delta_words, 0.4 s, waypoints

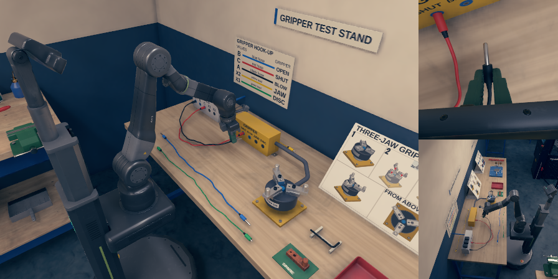R 96 824 1138, 18 98 8, 40 0 -92, 12. Base. Camera 1764, -1 59 81, 100 2 0

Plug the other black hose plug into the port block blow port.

R right 34 down 23 away 25 ccw 11 close 12 B500500500
